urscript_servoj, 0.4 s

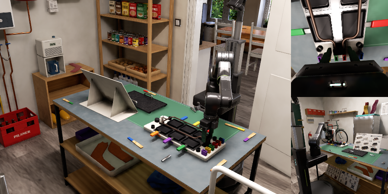R joints -34 66 35 -1 79 125, 692 344 78, 0 -2 -100, -100 2 0, 53. Torso joints 445. Base. Camera 1829 1005 875, -65 -65 -40, -71 71 1
servoj([-0.5936, 1.1601, 0.6120, -0.0178, 1.3826, 2.1839])
rq_move(133)
set_torso([0.445])
set_base([0.000, 0.000, 0.0000])

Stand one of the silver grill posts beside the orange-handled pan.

servoj([-0.5474, 1.0284, 0.7925, -0.0275, 1.3174, 2.1864])
set_base([0.000, 0.000, -0.0001])
